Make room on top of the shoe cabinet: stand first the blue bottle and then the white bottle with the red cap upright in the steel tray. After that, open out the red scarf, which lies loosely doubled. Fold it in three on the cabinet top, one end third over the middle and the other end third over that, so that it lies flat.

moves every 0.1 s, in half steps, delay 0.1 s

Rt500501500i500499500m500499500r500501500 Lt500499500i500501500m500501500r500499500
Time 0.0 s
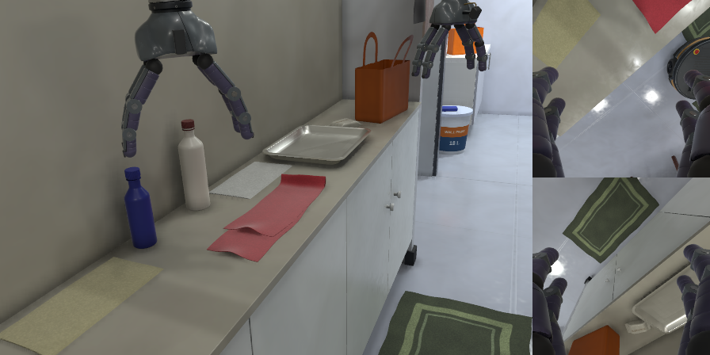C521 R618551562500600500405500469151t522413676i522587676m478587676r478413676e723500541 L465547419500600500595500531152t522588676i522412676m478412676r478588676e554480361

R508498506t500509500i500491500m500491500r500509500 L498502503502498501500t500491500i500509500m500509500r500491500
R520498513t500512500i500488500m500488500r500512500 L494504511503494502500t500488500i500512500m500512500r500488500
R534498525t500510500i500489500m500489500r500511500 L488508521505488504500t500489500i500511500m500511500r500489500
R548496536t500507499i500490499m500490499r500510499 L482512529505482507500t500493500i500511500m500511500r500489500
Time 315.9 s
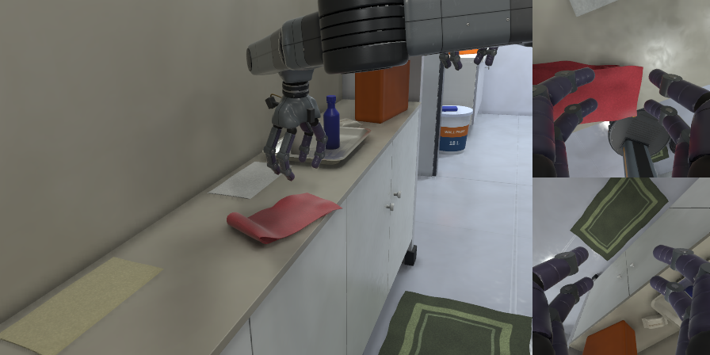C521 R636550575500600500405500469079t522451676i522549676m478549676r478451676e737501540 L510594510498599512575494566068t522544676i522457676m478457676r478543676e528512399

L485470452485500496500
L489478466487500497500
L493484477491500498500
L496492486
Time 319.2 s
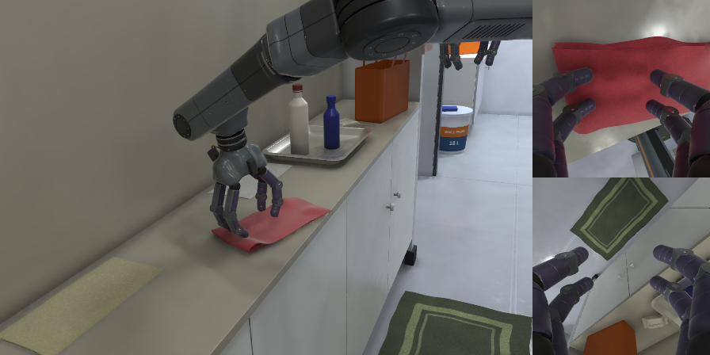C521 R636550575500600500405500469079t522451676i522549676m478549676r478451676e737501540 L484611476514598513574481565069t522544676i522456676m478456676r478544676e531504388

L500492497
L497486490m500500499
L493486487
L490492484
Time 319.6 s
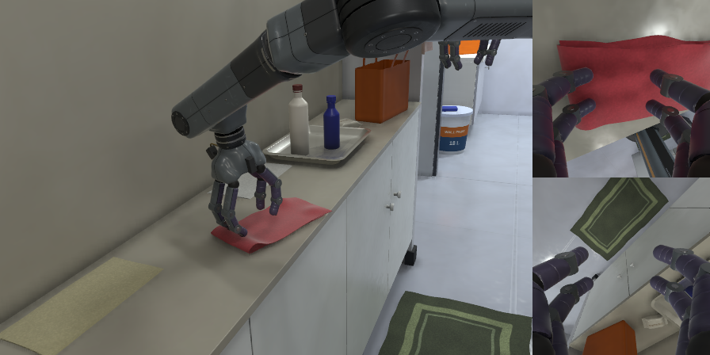C521 R636550575500600500405500469079t522451676i522549676m478549676r478451676e737501540 L483610475514598513574481565070t522544676i522456676m478456676r478544676e532503387

L487502484m500500501
L488512486
L493516492
L495514496
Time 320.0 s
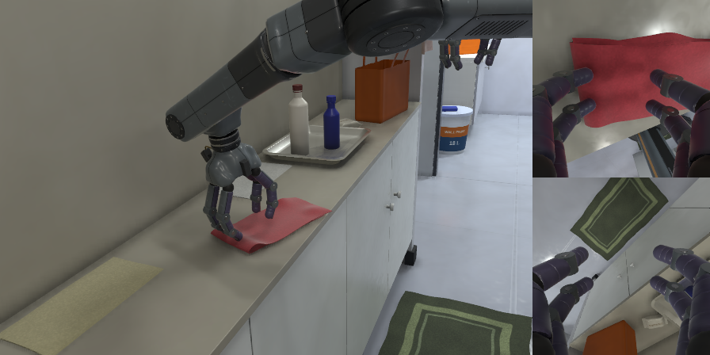C521 R636550575500600500405500469079t522451676i522549676m478549676r478451676e737501540 L481611471514598513574481565070t522544676i522456676m478456676r478544676e532503387

L498510499
Lm500498500
Lm500497500
hold
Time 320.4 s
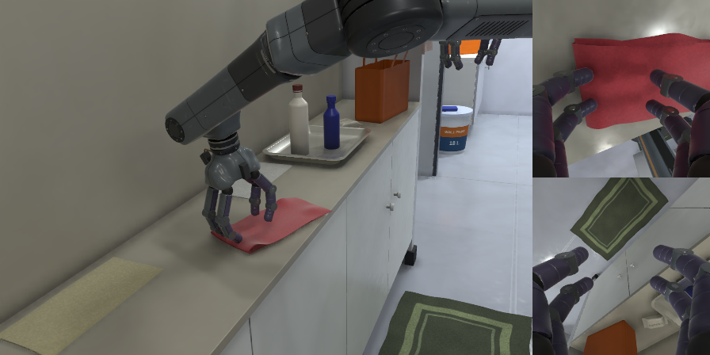C521 R636550575500600500405500469079t522451676i522549676m478549676r478451676e737501540 L480612471514598513574481565069t522544676i522456676m478458676r478544676e532503387

L498504499m500496500
L494504495
L487502490i500499501m500495501
L481502485
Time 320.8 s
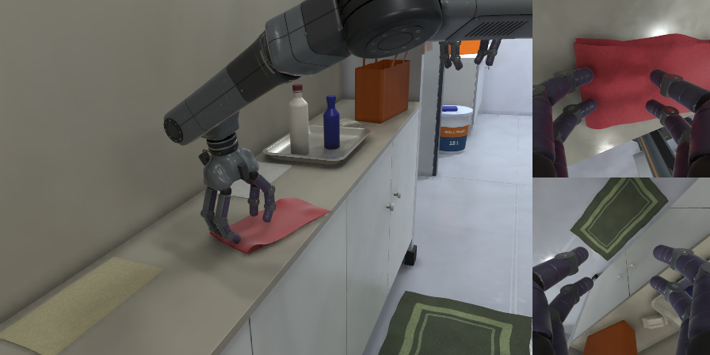C521 R636550575500600500405500469079t522451676i522549676m478549676r478451676e737501540 L479612471514598513574481565069t522544676i522456676m478457675r478544676e532503387

L475504480i500498501m500495501
L472504478
L470504476
L470504476i500499500m500495501
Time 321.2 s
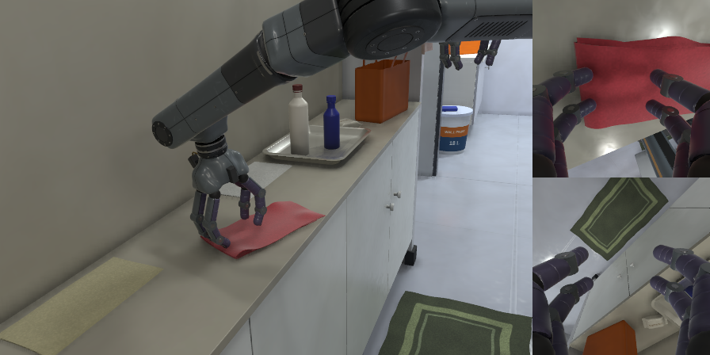C521 R636550575500600500405500469079t522451676i522549676m478549676r478451676e737501540 L474612466514598513574481565070t522544676i522455677m478456676r478544676e532504388

L469504475
L469504475
L470504476i500499499
L473504479
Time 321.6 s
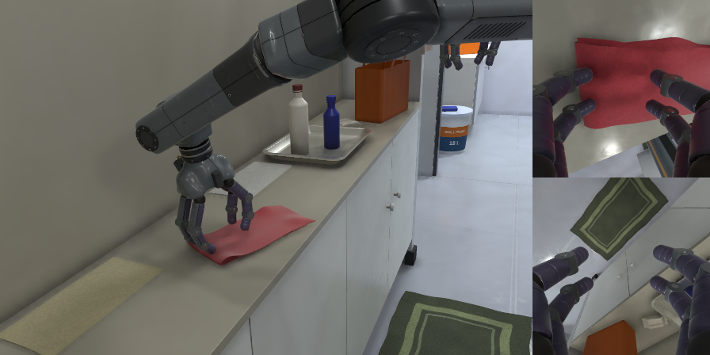C521 R636550575500600500405500469079t522451676i522549676m478549676r478451676e737501540 L467612461514598513574481565070t522544676i522455676m478456676r478544676e531505388

L476504481m500495501
L482504484
L487504487i500501500
hold
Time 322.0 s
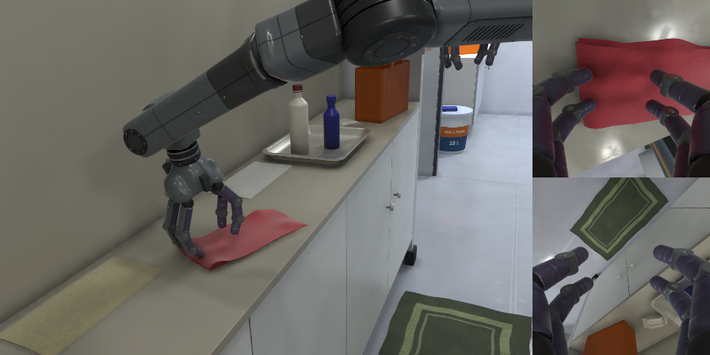C521 R636550575500600500405500469079t522451676i522549676m478549676r478451676e737501540 L463611458514598513574481565071t522544676i522455676m478455676r478544676e531506389

hold
L500504500
hold
L500498500
L500490500
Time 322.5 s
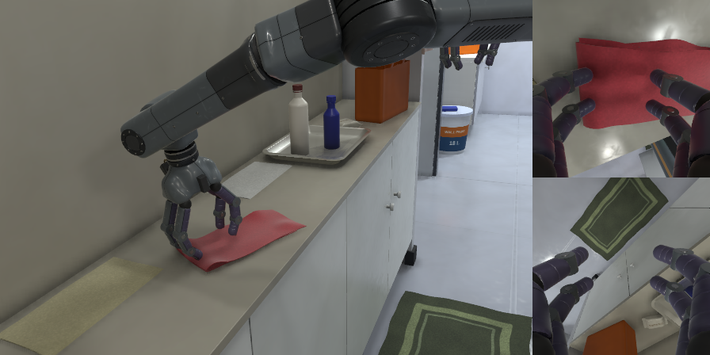C521 R636550575500600500405500469079t522451676i522549676m478549676r478451676e737501540 L462611457514598513574481565070t522544676i522455676m478455676r478544676e531506390

L500478500
L504462501m500499499
L509452505m500503499
L520448513496500505500
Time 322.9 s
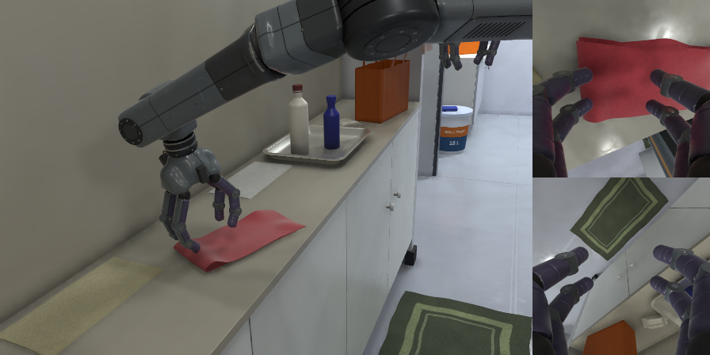C521 R635550575500600500405500469079t522451676i522549676m478549676r478451676e737501540 L462605457514598513574481565070t522544676i522455676m478452676r478544676e531504388

L533448523493502509500m500503500
L545448533490502510500
L553450537488502511500
L549454534488502511500
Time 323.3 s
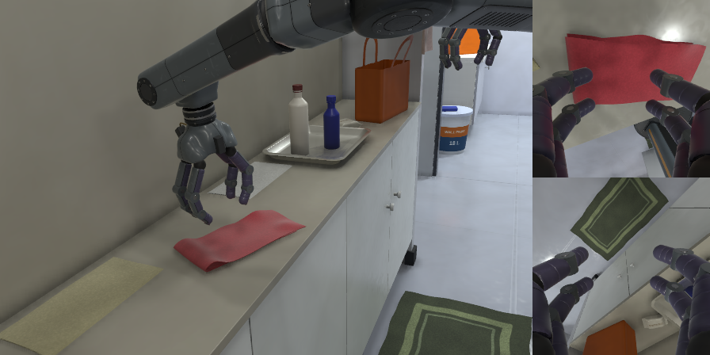C521 R636550575500600500405500469079t522451676i522549676m478549676r478451676e737501540 L470594463507599507575490565070t522544676i522455676m478455676r478544676e534498384

L542460531491502508500
L531470522493502505500
L520482513496502505500
L509492507
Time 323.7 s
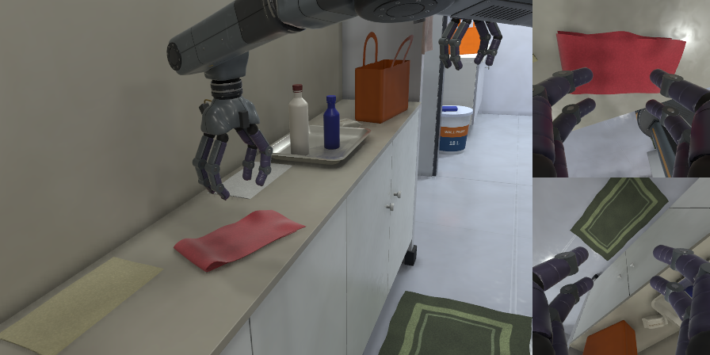C521 R636550575500600500405500469079t522451676i522549676m478549676r478451676e737501540 L478586468500600501577499564070t522544676i522455676m478455676r478544676e535494382

hold
hold
hold
L494510495501500496500
L487522487502502494500
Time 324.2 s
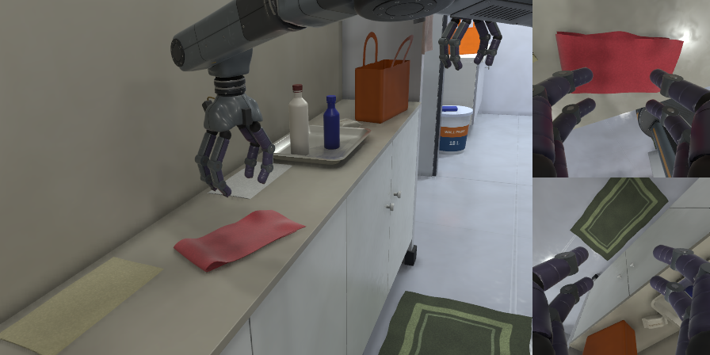C521 R636550575500600500405500469079t522451676i522549676m478549676r478451676e737501540 L479586469499600501577500564070t522544676i522455676m478455676r478544676e535494382

L478538480506504492500
L469548475510506490500
L465554470512506489500
L464556469510506487500
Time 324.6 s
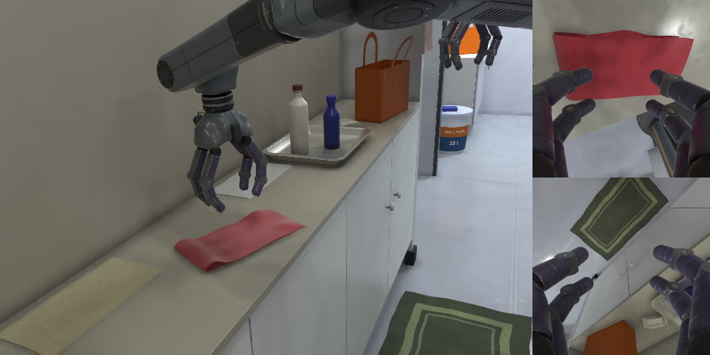C521 R636550575500600500405500469079t522451676i522549676m478549676r478451676e737501540 L474594465506600505578492562070t522544676i522455676m478455676r478544676e534496383

L470550474509504489500
L476540481508504493500
L484530488505502497500
L489524491
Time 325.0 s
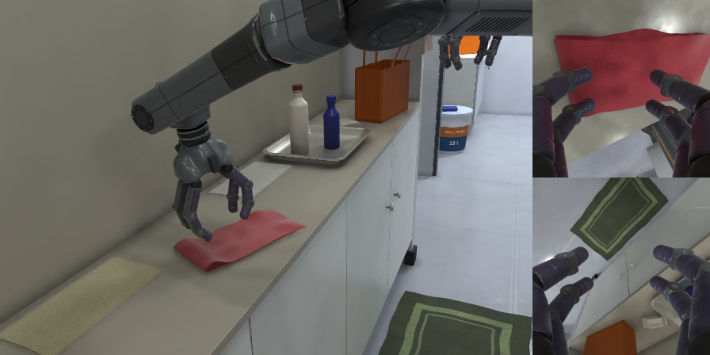C521 R636550575500600500405500469079t522451676i522549676m478549676r478451676e737501540 L468603460514598511579482558070t522544676i522455676m478455676r478544676e532501387

L492522491
L493522492
L491516493
L489506491
